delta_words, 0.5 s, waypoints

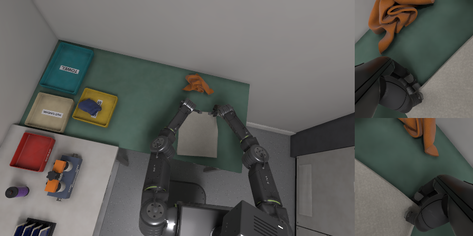R 369 1198 411, -3 96 -27, 11 28 95, 3, tips 14 34 102, 17 49 104, 3 49 104, -10 47 103, -23 48 92. L 186 1198 432, -3 96 -27, -12 -27 -95, 2, tips 14 -34 102, 17 -49 104, 3 -50 105, -11 -46 102, -23 -48 92. Base. Camera 1213, 10 95 30, 99 -11 0

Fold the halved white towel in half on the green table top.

R up 13 near 5 tipaway 6 tipright 1 close 3t501514495i500490497m500497499r500498499l500498500 L left 2 up 13 near 5 tipaway 6 tipright 1 close 2t501486495i500508497m500506498r500502500l500502500 B500500500
